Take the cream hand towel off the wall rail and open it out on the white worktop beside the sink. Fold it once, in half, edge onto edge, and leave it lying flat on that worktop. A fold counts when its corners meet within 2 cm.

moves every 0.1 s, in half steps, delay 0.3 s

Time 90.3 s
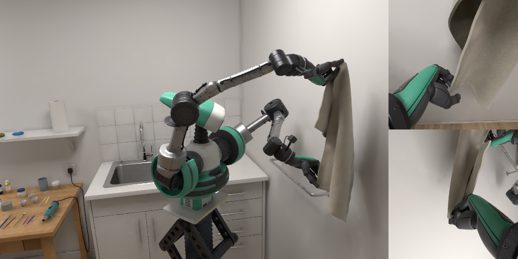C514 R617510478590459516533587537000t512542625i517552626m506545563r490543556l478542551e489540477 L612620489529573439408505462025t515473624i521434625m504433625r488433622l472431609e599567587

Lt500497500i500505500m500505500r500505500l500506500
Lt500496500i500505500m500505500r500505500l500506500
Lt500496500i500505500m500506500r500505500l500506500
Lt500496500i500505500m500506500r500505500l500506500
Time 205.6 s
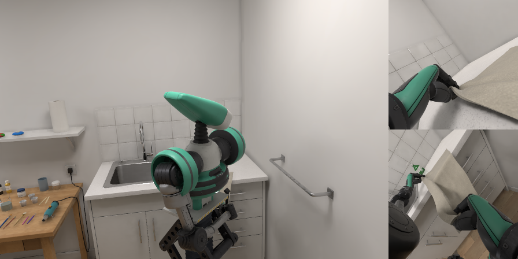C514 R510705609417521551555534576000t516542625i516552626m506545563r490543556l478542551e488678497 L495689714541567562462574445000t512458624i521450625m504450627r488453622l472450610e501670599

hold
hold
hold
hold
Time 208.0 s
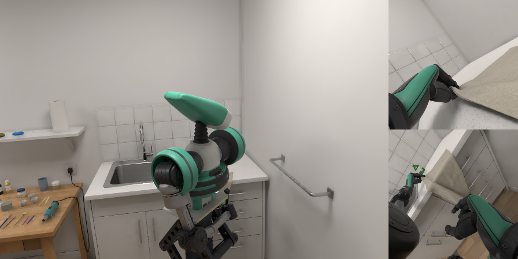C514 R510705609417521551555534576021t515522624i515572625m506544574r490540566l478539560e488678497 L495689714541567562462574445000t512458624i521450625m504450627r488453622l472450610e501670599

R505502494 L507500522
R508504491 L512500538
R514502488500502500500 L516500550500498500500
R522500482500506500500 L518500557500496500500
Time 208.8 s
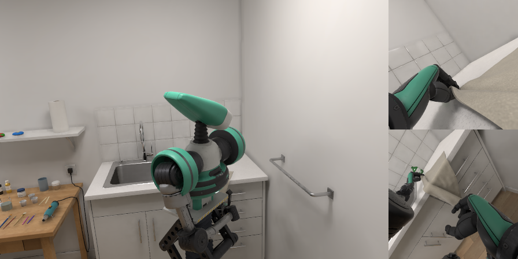C514 R513706606418521553557534575021t515522624i515572625m506544574r490540566l478539560e489678496 L498689725541567562463574444000t512458624i521450625m504450627r488453622l472450610e502668608

R519496485501512499500 L510500525e498490514
R508498494 L503498511501496501500
hold
L500500500500500500500
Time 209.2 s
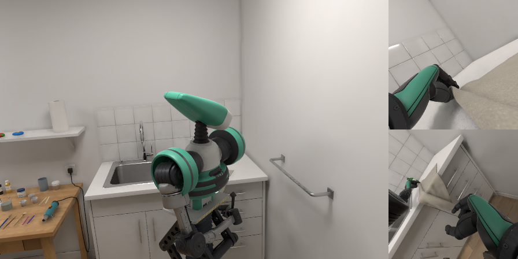C514 R523704600427521565568531567021t515522624i515572625m506544574r490540566l478539560e486678490 L503689736539567564466574443000t512458624i521450625m504450627r488453622l472450610e505666616

hold
hold
hold
hold
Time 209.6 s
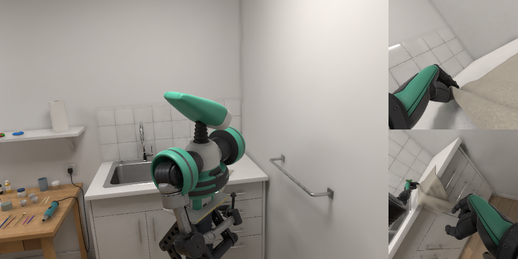C514 R523704600428521566569531566021t515522624i515572625m506544574r490540566l478539560e485678489 L503689737538567564466574443000t512458624i521450625m504450627r488453622l472450610e504665617

hold
hold
hold
hold
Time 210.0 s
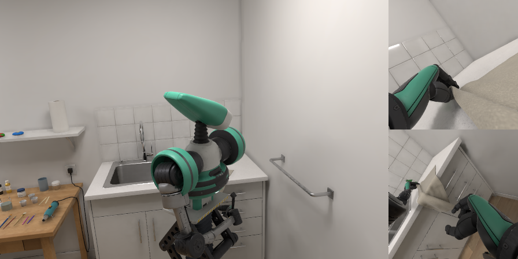C514 R523704600428521566569531566021t515522624i515572625m506544574r490540566l478539560e485678489 L503689737538567564466574443000t512458624i521450625m504450627r488453622l472450610e504665617

hold
hold
hold
L499500501
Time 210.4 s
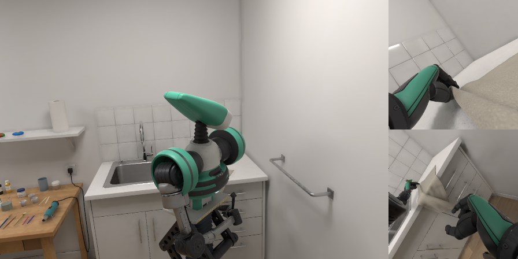C514 R523704600428521566569531566021t515522624i515572625m506544574r490540566l478539560e485678489 L503689737538567564466574443000t512458624i521450625m504450627r488453622l472450610e504665617

hold
L500500500
hold
hold
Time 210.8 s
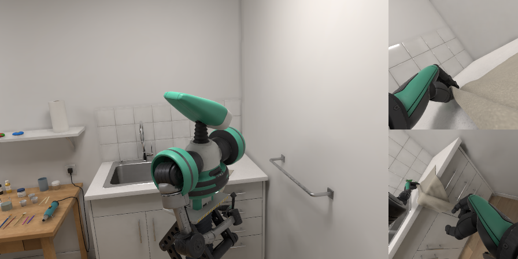C514 R523704600428521566569531566021t515522624i515572625m506544574r490540566l478539560e485678489 L503689737538567564466574443000t512458624i521450625m504450627r488453622l472450610e504665617

hold
hold
hold
hold
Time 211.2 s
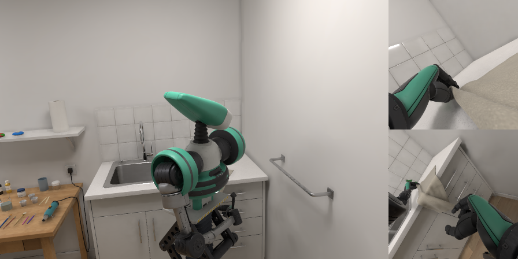C514 R523704600428521566569531566021t515522624i515572625m506544574r490540566l478539560e485678489 L503689737538567564466574443000t512458624i521450625m504450627r488453622l472450610e504665617

hold
hold
hold
hold
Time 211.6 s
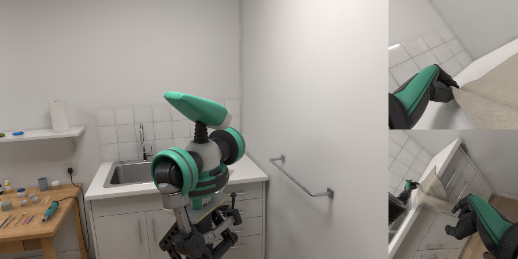C514 R523704600428521566569531566021t515522624i515572625m506544574r490540566l478539560e485678489 L503689737538567564466574443000t512458624i521450625m504450627r488453622l472450610e504665617

hold
hold
hold
hold
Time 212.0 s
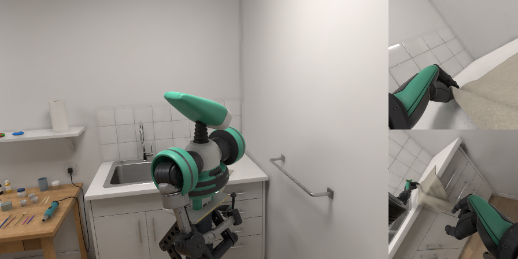C514 R523704600428521566569531566021t515522624i515572625m506544574r490540566l478539560e485678489 L503689737538567564466574443000t512458624i521450625m504450627r488453622l472450610e504665617

hold
hold
hold
hold
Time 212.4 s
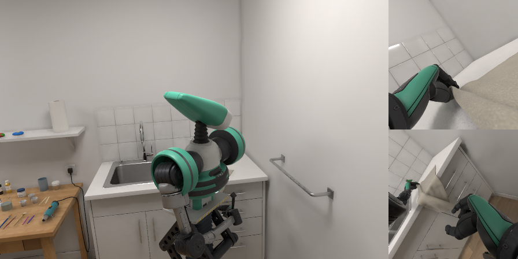C514 R523704600428521566569531566021t515522624i515572625m506544574r490540566l478539560e485678489 L503689737538567564466574443000t512458624i521450625m504450627r488453622l472450610e504665617

hold
hold
hold
hold
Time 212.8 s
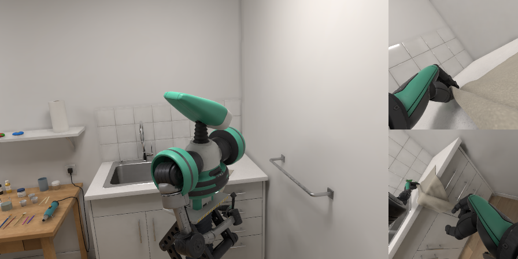C514 R523704600428521566569531566021t515522624i515572625m506544574r490540566l478539560e485678489 L503689737538567564466574443000t512458624i521450625m504450627r488453622l472450610e504665617

hold
hold
R511496497500504500500 L505500507
R524492492501508499500 L512500516500498500500
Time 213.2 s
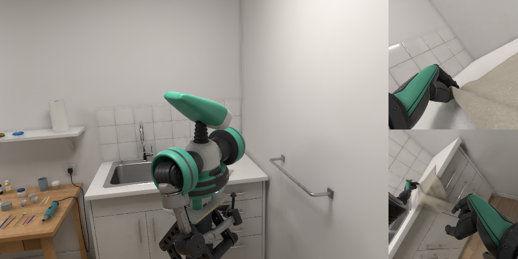C514 R523704600428521566569531566021t515522624i515572625m506544574r490540566l478539560e485678489 L503689737538567564466574443000t512458624i521450625m504450627r488453622l472450610e504665617

R543486485500512497500 L523498532e501488520
R561480480500516497500 L530498541500496500500e503484530
R571476478501520496500 L535498548e514484538
R574476478500522494500 L538500551500496500500
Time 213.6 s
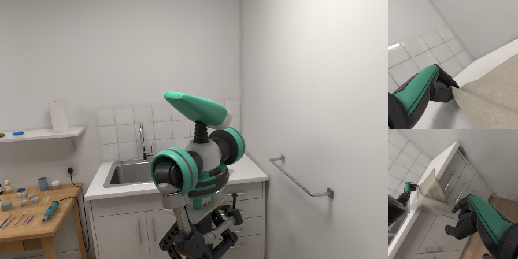C514 R527703599430522568571530563021t515522624i515572625m506544574r490540566l478539560e486678489 L504689740537567564466574442000t512458624i521450625m504450627r488453622l472450610e505665618

R573472480498520496500 L539500549
R571462484498518496500 L542498543
R566454490497516497500e524492503 L545498536e515482530
R562446494496514496500e529490507 L551500530e511484524
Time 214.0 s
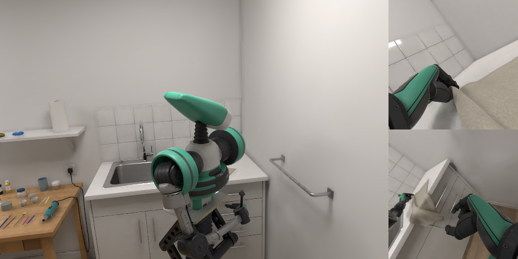C514 R542699595442524578581528552021t515522624i515572625m506544574r490540566l478539560e488678487 L512689750536567565468574442000t512458624i521450625m504449627r488453622l472450610e507661626

R557440498496512496500 L551500527501502501500e514484523
R557440498496510499500 L551500525e522486526
R557442498496510499500e555474491 L551498525500502500500e525486526
R552446499496510496500e563464476 L546498523e522482526
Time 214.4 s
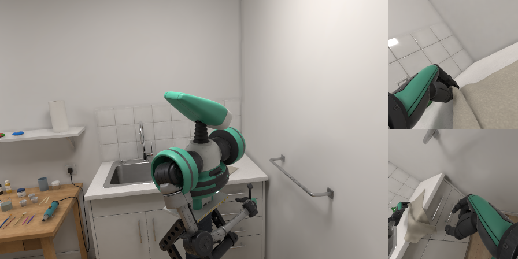C514 R556689593451528583587527542021t515522624i515572625m506544574r490540566l478539560e494676487 L522689757536567565468574441000t512458624i521450625m504449627r488453622l472450610e511657633

R540460498497508497500e550468478 L535498518
R524472500e533478487 L520498510
R511486500500502500500 L510498504500502500500
L501500501
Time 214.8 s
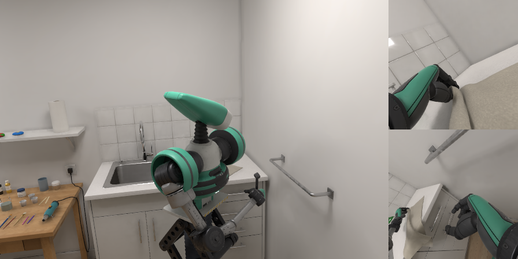C514 R568677593458531585590526535021t515522624i515572625m506544574r490540566l478539560e504671485 L532689762537567564466574442000t512458624i521450625m504449627r488453622l472450610e516654639

hold
hold
hold
hold
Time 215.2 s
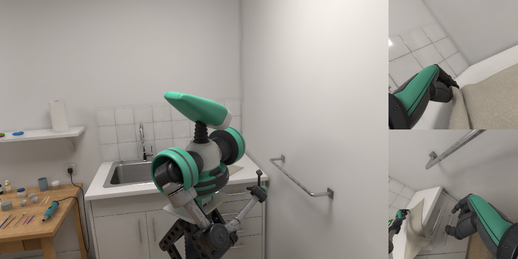C514 R570674593459531586590527534021t515522624i515572625m506544574r490540566l478539560e509668483 L534689763538567564466574442000t512458624i521450625m504449627r488453622l472450610e518652641

R501502499
hold
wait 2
L503500500
L513500507500498500500
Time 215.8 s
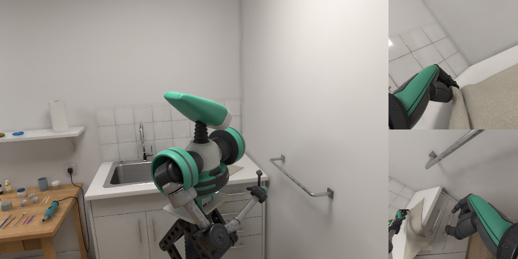C514 R570675592459531586590527534021t515522624i515572625m506544574r490540566l478539560e509668483 L534689763538567564466574442000t512458624i521450625m504449627r488453622l472450610e518652641

R500500500 L529498513500496500500
L546498521500494500500
L556500527500492500500
L562498530501490501500
L558498529501490501500
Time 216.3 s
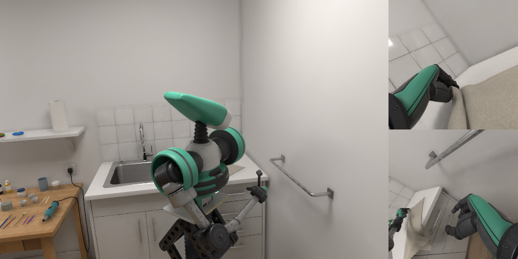C514 R570675592459531586590527534021t515522624i515572625m506544574r490540566l478539560e509668483 L538689765537567564467574442000t512458624i521450625m504449627r488453622l472450610e519652642

L546498523500492500500
L535498518
L519500509500498500500
L507498504e509478514
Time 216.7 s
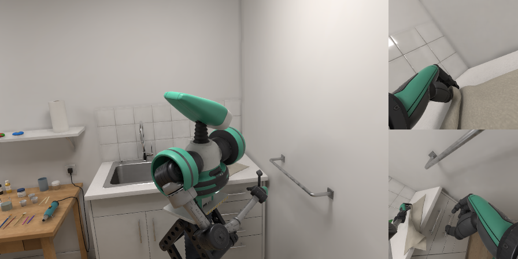C514 R571675592459531586590527534021t515522624i515572625m506544574r490540566l478539560e509668483 L551689771533567567470574440000t512458624i521450625m504449627r488453622l472450610e528649646

Le503490506
hold
hold
L500500500
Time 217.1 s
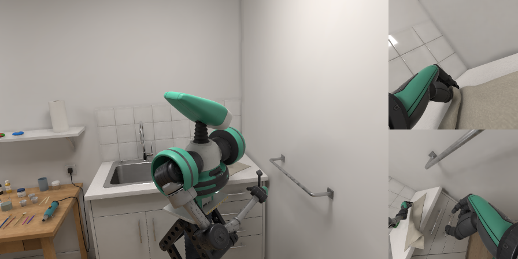C514 R570675592459531586590527534021t515522624i515572625m506544574r490540566l478539560e509668483 L555690773532567567471574440000t512458624i521450625m504449627r488453622l472450610e533642651

hold
hold
hold
L514498499
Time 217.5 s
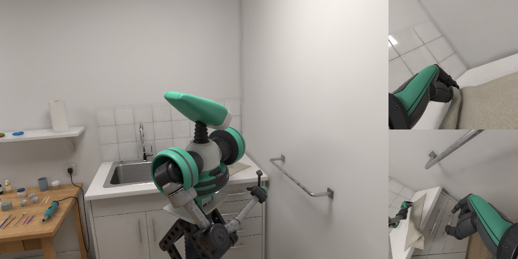C514 R570675592459531586590527534021t515522624i515572625m506544574r490540566l478539560e509668483 L555690772532567567471574439000t512458624i521450625m504449627r488453622l472450610e533642651

L531498501
L548500501
L561498502
L566498498
L568500494e522520488
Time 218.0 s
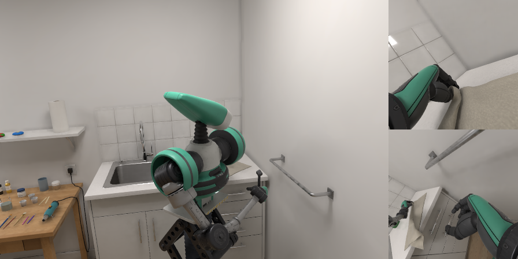C514 R570675592459531586590527534021t515522624i515572625m506544574r490540566l478539560e509668483 L558690773532567567471574439000t512458624i521450625m504449627r488453622l472450610e535643651

L567498489501500499500e516532479
L567500483
L555498485
L541498488
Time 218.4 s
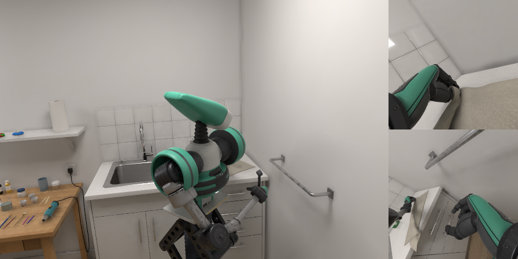C514 R571675592459531586590527534021t515522624i515572625m506544574r490540566l478539560e509668483 L571689772532567567471574439000t512458624i521450625m504449627r488453622l472450610e540645649

L521498495
L507500498
hold
hold
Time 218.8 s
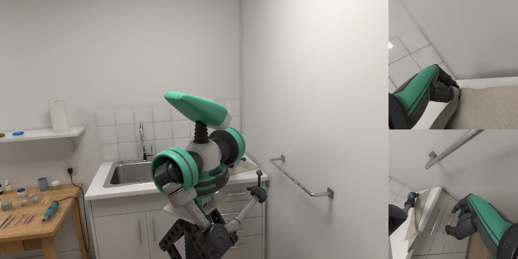C514 R570675592459531586590527534021t515522624i515572625m506544574r490540566l478539560e509668483 L582689770532567567471574440000t512458624i521450625m504449627r488453622l472450610e543651645

R504488498497502500500e514488488 L500498500t508461477
R510472498496506502500e529474478 L500496500499500501500t506472486i498515493m500508494r499495500l500496500
R515452498493508502500e545456471 L500494500494500503500t504495497i499498499m500495497r499487500l499490500
R521434498492510503500e557442468 L500494500493500502500t503512501i500486501m500487500r500484500l500485500
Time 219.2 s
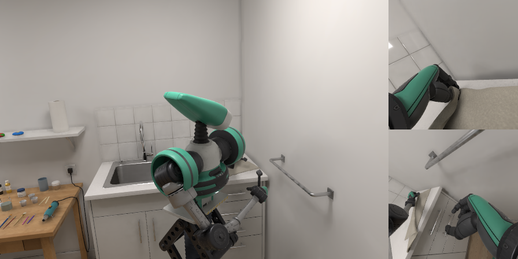C514 R570675592459531586590527534021t515522624i515572625m506544574r490540566l478539560e509668483 L583690769532567567471574440000t512458624i521450625m504449627r488453622l472450610e544651645

R524422498492512503500e562430470 L499494499492500503500t504515501i500487499m501486499r501490500
R524424498492514503500e558428475 L500496497492500503500t504516501i500485499r501492500l500493500
R514452499e536450487 L500498497494500503500t501507500i500493499m500496499l501495500
R504482501 Lt500501500i500498500e501504499
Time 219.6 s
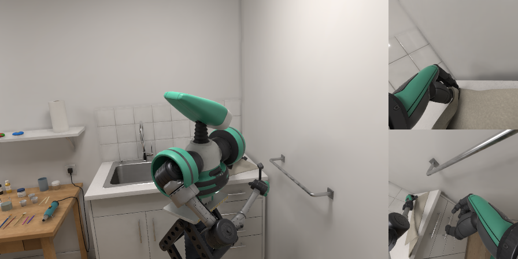C514 R574666592463534586592529528021t515522624i515572625m506544574r490540566l478539560e517659478 L583689770531569565470572438001t512460623i521445626m503443626r487441622l471441610e542651645

R500498500499500501500 L500498500m500501500
L500498500i500502501e517508494
R500498500 Le522506493
L499498501
